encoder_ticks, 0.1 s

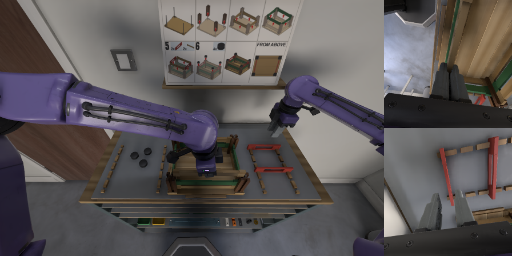R joints 112 62 72 92 -44 -111 -25, 531 -361 142, 0 0 -100, -100 2 0, 26. L joints 136 13 66 115 -31 -65 8, 339 -60 161, -1 -18 -98, 100 -2 0, 7. Torso joints 755. Base. Camera 130 -1 591, 69 -1 -72, -1 -100 0
3321,2759,2862,3091,1546,787,1761,26,3592,2197,2800,3354,1692,1313,2143,7,755,0,0,2048

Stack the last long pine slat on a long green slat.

3321,2759,2862,3091,1546,787,1761,26,3591,2199,2797,3359,1687,1317,2141,5,755,0,0,2048
